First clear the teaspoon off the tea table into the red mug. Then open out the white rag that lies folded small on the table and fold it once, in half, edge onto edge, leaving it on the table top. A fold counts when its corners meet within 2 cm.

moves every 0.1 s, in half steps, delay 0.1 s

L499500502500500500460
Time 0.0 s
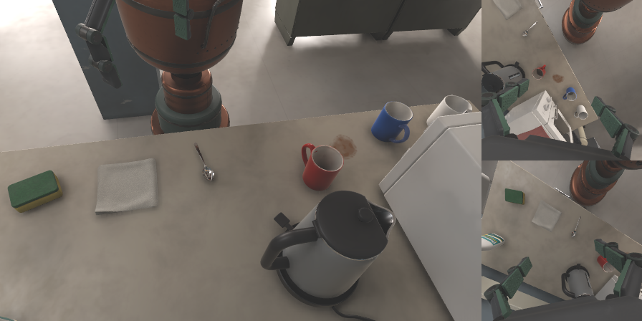C554 R470568343500600500553500585138e388510378 L563538395500600500553500585138e536498476

L484518495497504498460e501482518
L462550487491508495460e512464543
R500498503 L438580481488512493460e528464558
L425596479483516492460
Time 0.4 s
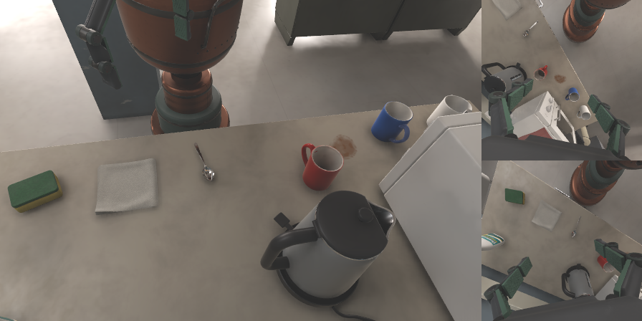C554 R470568343500600500553500585138e388510377 L559543393502600497556501583121e537495479

L419600476481518492460
L419602474481518492460
L416602474482516491460
L417602472482516491460e476488498
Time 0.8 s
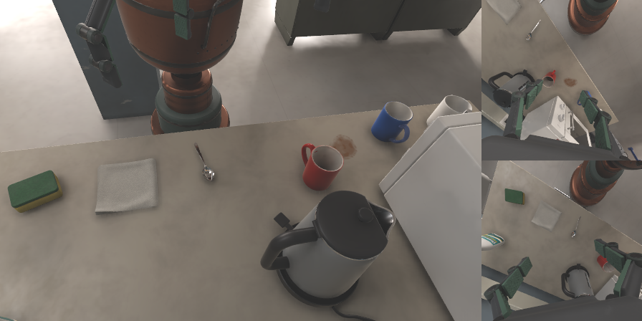C554 R470568343500600500553500585138e388510377 L545561389507599487564506576085e540491486

L419604474482518491460e465488490
L419604474483518489460
L419602474483518489466
L419602474483516489500
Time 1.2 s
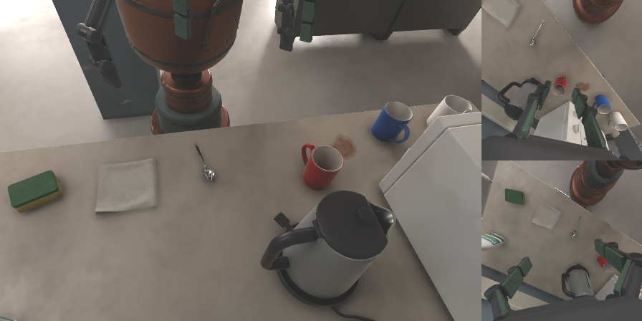C554 R470568343500600500553500585138e388510377 L529582383513596475573508568044e532489483

L419604474483516489500e417502459
L419604474484516488500
L419604474483516486500
L420602472483516486500e379524449
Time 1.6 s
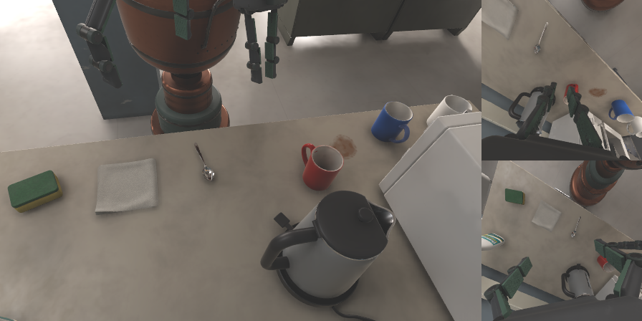C554 R470568343500600500553500585138e388510377 L516598378516593466579508561028e521490477

L420602472483516486500e385538449
L422602473484516485500e396550448
L420606475486516486500e423562446
L419606476486516486500e473578440
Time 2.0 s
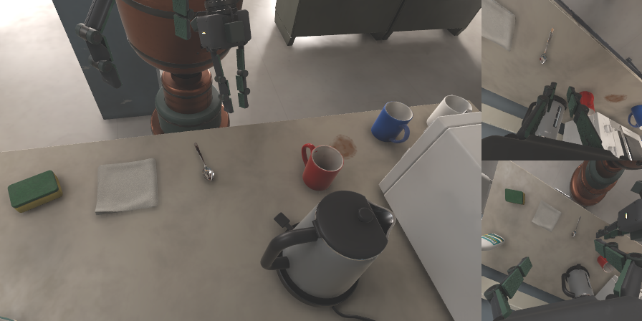C554 R470568343500600500553500585138e388510377 L502617373522587456585505552028e501496468

L420602475486516486500e524594438
L426592474486514489500e553604437
L434584473488510493500e537602445
L440578475489508494500e520600452
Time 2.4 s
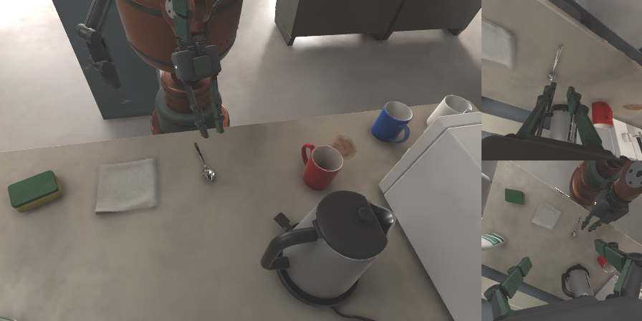C554 R470568343500600500553500585138e388510378 L489635369525582448589501545028e500511457

L451566484492506494500e513586464
L469540491
hold
hold
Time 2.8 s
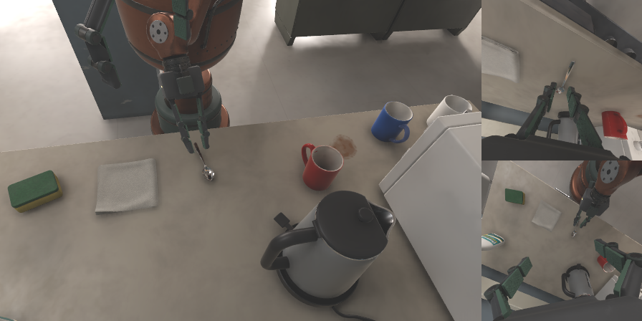C554 R470568343500600500553500585138e388510378 L481645366526579444591500542028e502527450

hold
hold
L502502501
L502506501
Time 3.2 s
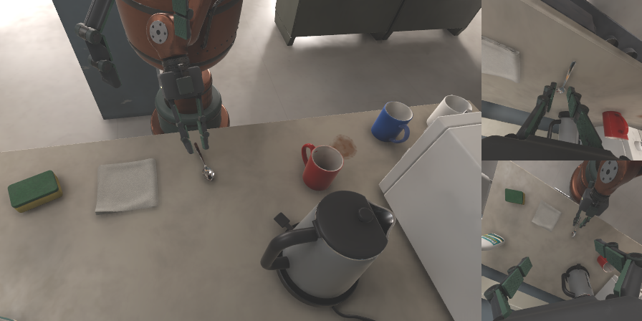C554 R470568343500600500553500585138e388510378 L481645366526579444591500542028e503527450

L502510501e508512496
L502512501e514516496
L503512502e517516495
L503512502e514516496
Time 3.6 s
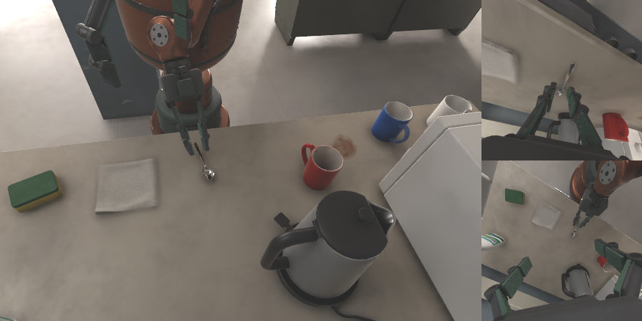C554 R470568343500600500553500585138e388510377 L482647366526579444591500542028e504529449

L502512501e508514496
L502514501e511516496
L502512501e511516496
L503512500
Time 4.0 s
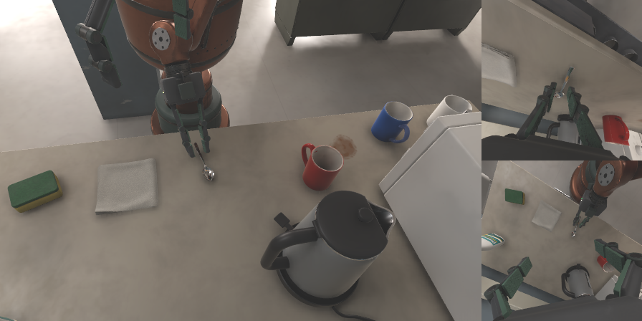C554 R470568343500600500553500585138e388510377 L482650367526579444591500542028e507532448

L502512501
L502512501
L500514503e511518496
L499514502e515518497
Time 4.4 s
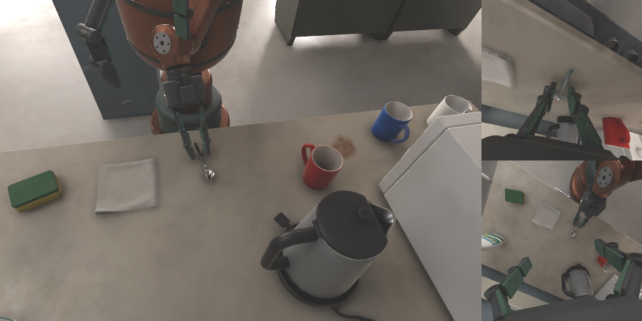C554 R470568343500600500553500585138e388510377 L482652366526579444591500542028e507534448

L499514502e514522496
L500512500
L500500500e499496502
Le499494502
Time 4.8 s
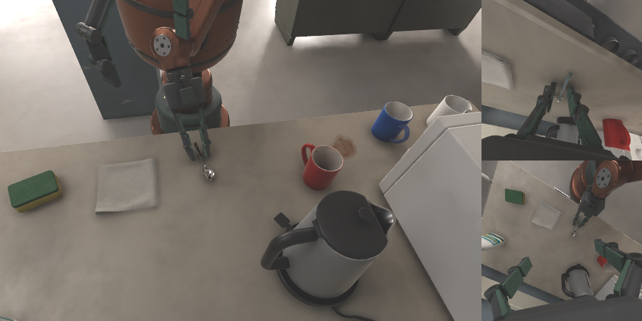C554 R470568344500600500553500585138e388510377 L482653367526578444591500542028e509537447

hold
hold
hold
hold
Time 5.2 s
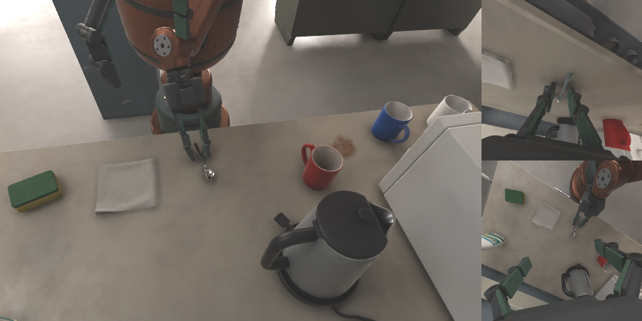C554 R470568343500600500553500585138e388510377 L482653366526579444591500542028e509536447

L500500503500500500490
L500500503500500500490
L502500501500500500473
L500498500
L500498500
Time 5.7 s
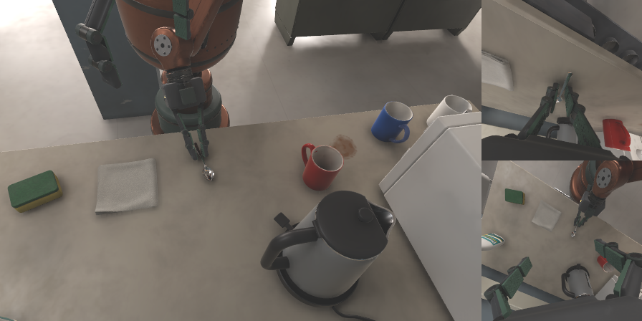C554 R470568343500600500553500585138e388510377 L482654367526579444591500542013e509536447

hold
hold
hold
hold
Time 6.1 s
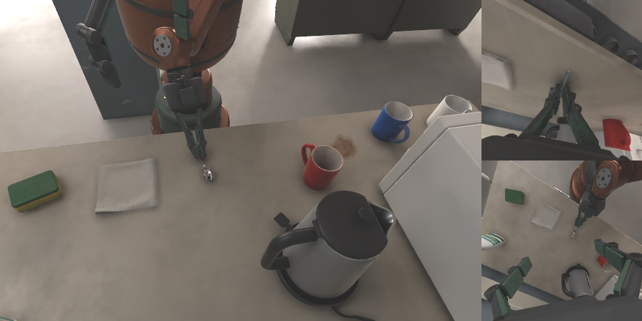C554 R470568343500600500553500585138e388510377 L482653367526579444591500542006e509536447

hold
L500476500500488510500
L502454501502476520500
L507438501503466528500e532460515
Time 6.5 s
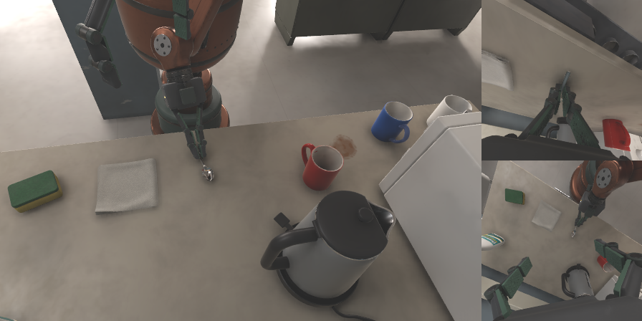C554 R470568343500600500553500585138e388510377 L482651366525579445589503545006e511534448

L513438500503466528500
L525440497503464528500
L536440493503464528500
L547442492503464528500
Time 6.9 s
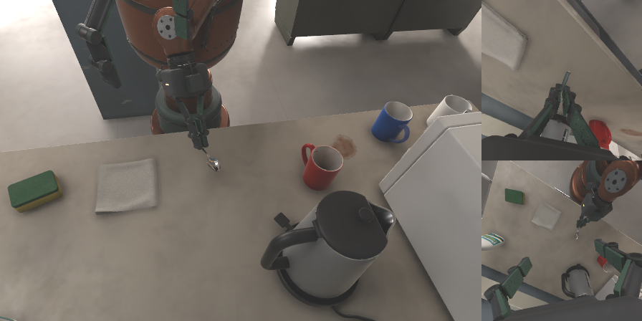C554 R470568343500600500553500585138e388510377 L484642366522584451578515561006e516529450

L553444491503466528500e558476523
L559446491503466528500e558480523
L559446491503466528500e555482524
L557446492503464528500
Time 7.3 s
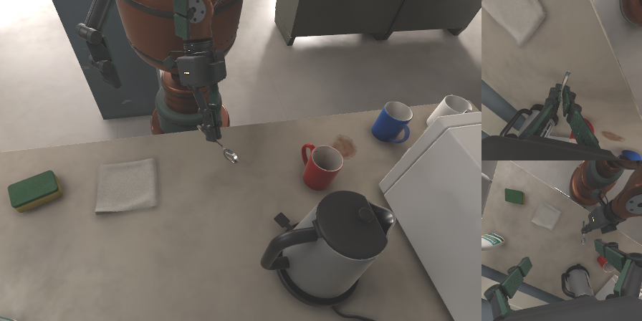C554 R470568343500600500553500585138e388510378 L493632365517589457559526577006e527525455

L556446491503464528500
L557446489503464528500
L557446489505466529500
L557446489503466528500
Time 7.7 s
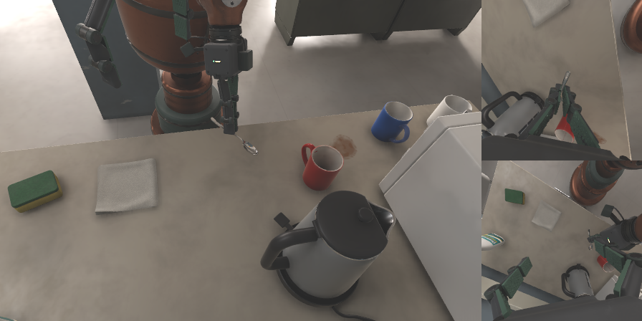C554 R470568343500600500553500585138e388510377 L504622363510592462535533588006e537523459

L556448491504466527500
L556452491504464527500e536504519
L559458491503464528500e535504517
L560466489503466528500
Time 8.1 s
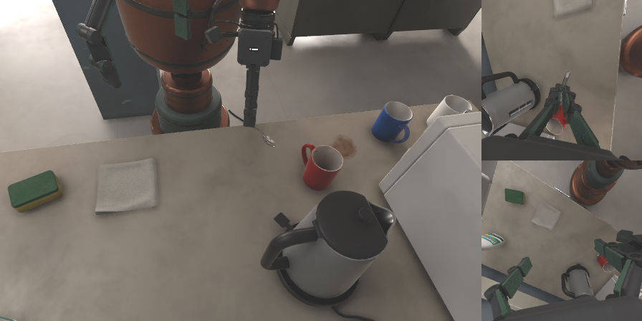C554 R470568343500600500553500585138e388510377 L514613361501594465509535593006e546524463

L560474489503466528500
L560480489503466528500
L562486490503464528500
L563486489503464528500
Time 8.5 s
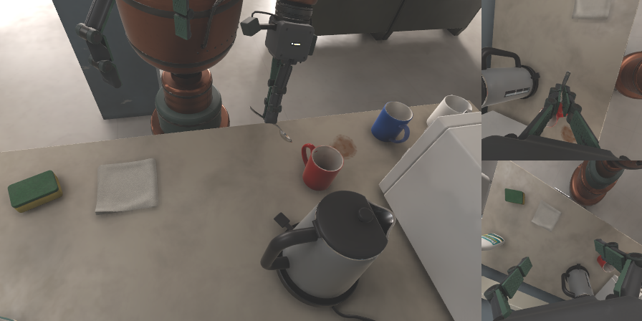C554 R470568343500600500553500585138e388510377 L526607359491594466479531593006e554528467

L562490490503464528500
L563488489503466528500
L563488489503466528500
L563488489503466528500e516522505
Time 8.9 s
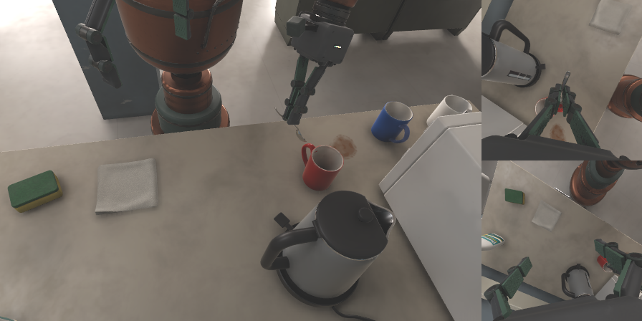C554 R470568343500600500553500585138e388510377 L537606357482592465454523586006e559533469

L561490487502464527500
L566496488502464527500
L570502487503464528500
L575508486503466528500
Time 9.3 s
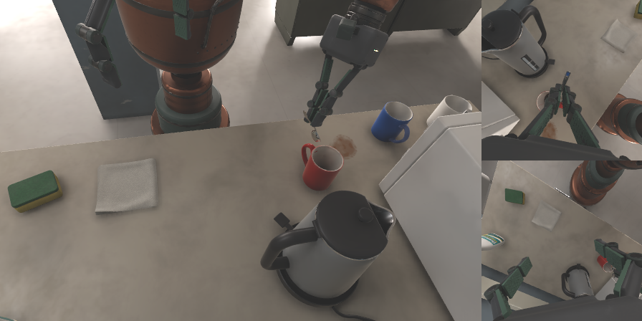C554 R470568343500600500553500585138e388510377 L549604355474589462434512574006e561538469

L574514485503468525500
L552512490502478517500
L525506497501488508500
hold
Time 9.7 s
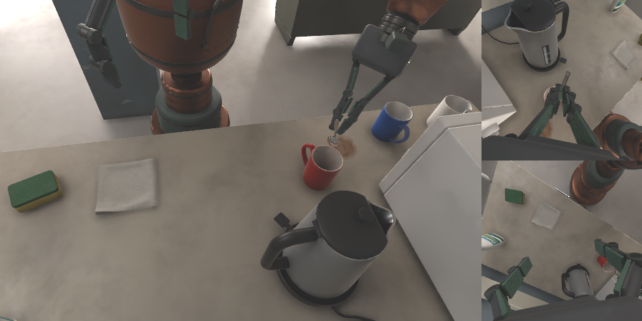C554 R470568343500600500553500585138e388510377 L560606352468585458421501562006e561544467

hold
hold
L506532499
L507566501
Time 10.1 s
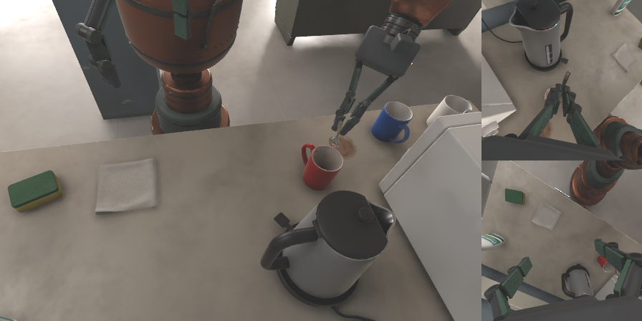C554 R470568343500600500553500585138e388510377 L560606352468585458420500560006e561545467

L504592501e503550493
L503594500e501544496
L500592500
L499588502
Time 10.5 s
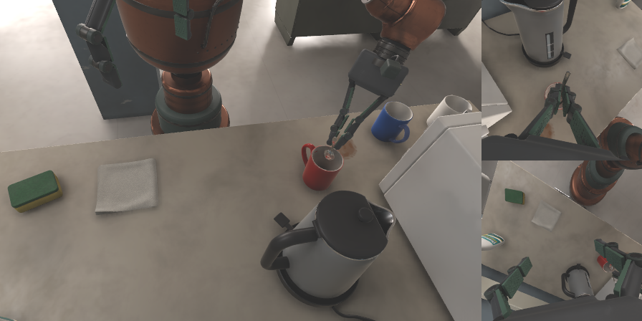C554 R470568343500600500553500585138e388510377 L561620352468585458420500561006e562552466

L500560500
L502530501
hold
hold
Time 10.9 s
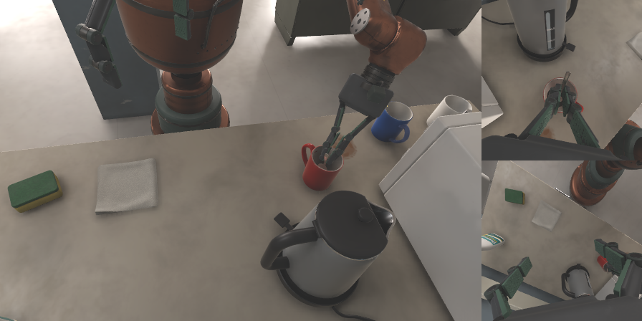C554 R470568343500600500553500585138e388510377 L561632352468585458420500561006e561559466

hold
L502500501
L502504501
L500508500
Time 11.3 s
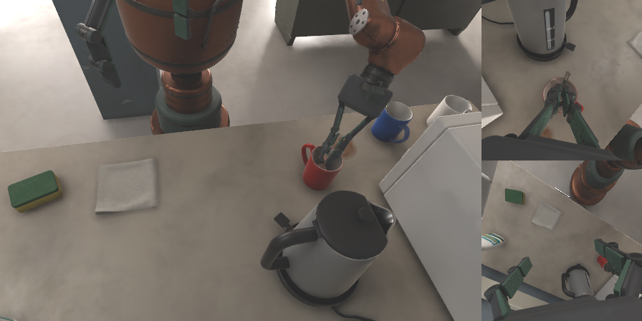C554 R470568343500600500553500585138e388510377 L561632352468585458420500561006e561559466

L499512502
L500512500
L500512500
L500512500
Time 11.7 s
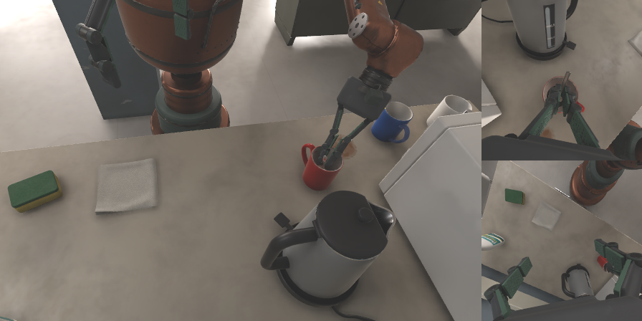C554 R470568343500600500553500585138e388510377 L561634352468585458420500560006e561561465

L499498502
L500498503
hold
hold
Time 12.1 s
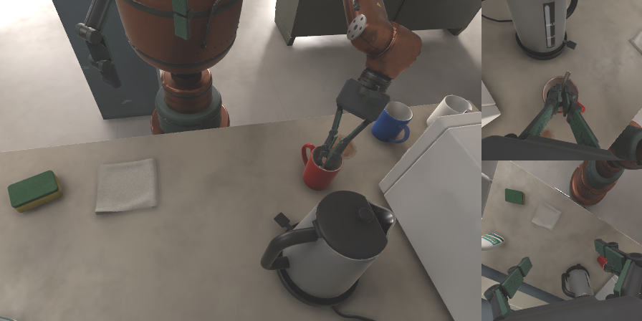C554 R470568343500600500553500585138e388510377 L561635352468585458420500560006e561561465

hold
hold
L500500500500500500511
hold
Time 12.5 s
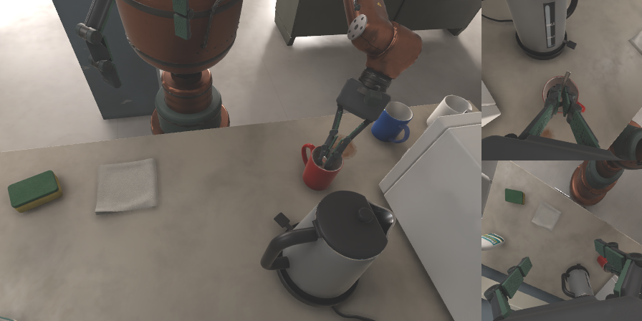C554 R470568343500600500553500585138e388510377 L561635352468585458420500560006e561561465

hold
hold
hold
hold
R478538490500488500460 L505466509
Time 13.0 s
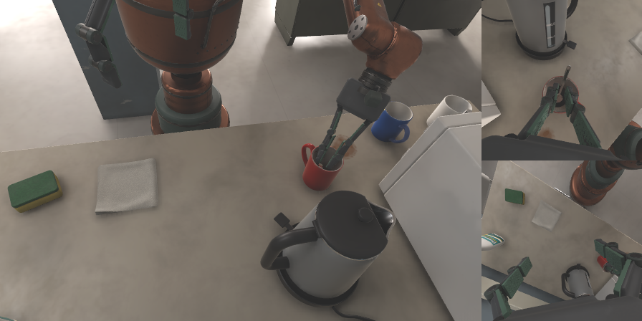C554 R470568343500600500553500585138e388510377 L561635352468585458420500560017e561561465

R453578478500474500460 L512432517
R434606470500466500460 L520398523
R430610469498464499460 L516392528498502499500
R431610471498464499460 L508400529493514492500e530434537
